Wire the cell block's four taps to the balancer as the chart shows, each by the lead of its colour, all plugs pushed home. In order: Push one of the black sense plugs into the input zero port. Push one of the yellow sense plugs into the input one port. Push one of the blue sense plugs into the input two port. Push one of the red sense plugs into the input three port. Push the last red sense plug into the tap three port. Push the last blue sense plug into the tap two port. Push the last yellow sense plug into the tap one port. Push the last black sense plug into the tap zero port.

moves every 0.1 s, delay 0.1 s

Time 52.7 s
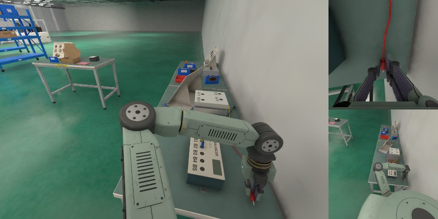C532 R583630323517598493594482472012e484558329 E521532

R503493516515504488500
R502494517516504489500
R500494517516503489500
R499493516515504490500
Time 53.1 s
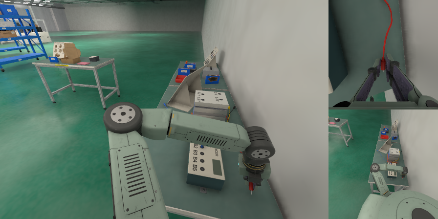C532 R584628330533594514589475462012e475558326 E521532

R497492516516505490500
R496492516516505490500
R494492516515505490500
R492491516515505491500
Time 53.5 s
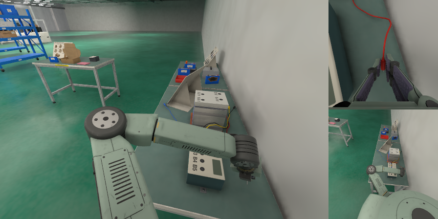C532 R583624337548582531582472450012e466558322 E521532

R490490516516505491500
R488489516516506491500
R485489516516507492500
R483488516515508492500e467517474
